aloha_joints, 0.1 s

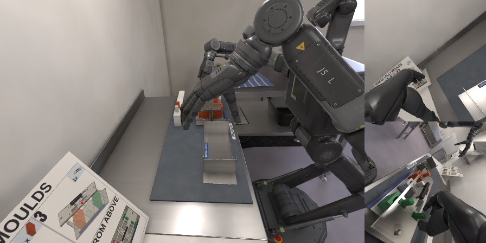R joints 102 66 -83 98 120 -69 -68, 488 -265 138, 34 3 -94, -4 100 2, 14, tips 15 26 125, 15 68 125, 7 42 72, -10 41 65, -22 40 58. L joints 114 64 -65 92 83 -99 26, 479 379 302, 0 0 -100, -100 0 0, 96, tips 15 12 123, 21 -106 124, 4 -106 125, -13 -107 122, -28 -104 102. Torso joints 254. Base. Camera 501 747 534, 11 -84 -54, -99 -8 -8
[1.993, 1.110, -1.143, 1.607, 1.444, -1.735, 0.459, 1.00, 0.015, 0.012, 0.123, 0.021, -0.106, 0.124, 0.004, -0.106, 0.125, -0.013, -0.107, 0.122, -0.028, -0.104, 0.102, 1.777, 1.156, -1.448, 1.706, 2.098, -1.204, -1.193, 0.14, 0.015, 0.026, 0.125, 0.015, 0.068, 0.125, 0.007, 0.042, 0.072, -0.010, 0.041, 0.065, -0.022, 0.040, 0.058, 0.254, 0.000, 0.000, 0.000]

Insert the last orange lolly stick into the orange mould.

[1.993, 1.110, -1.143, 1.607, 1.444, -1.735, 0.458, 1.00, 0.015, 0.012, 0.123, 0.021, -0.106, 0.124, 0.004, -0.106, 0.125, -0.013, -0.107, 0.122, -0.028, -0.104, 0.102, 1.824, 1.101, -1.419, 1.655, 2.104, -1.261, -1.150, 0.14, 0.015, 0.026, 0.125, 0.015, 0.067, 0.125, 0.006, 0.043, 0.074, -0.010, 0.040, 0.066, -0.022, 0.039, 0.059, 0.254, 0.000, 0.000, 0.000]
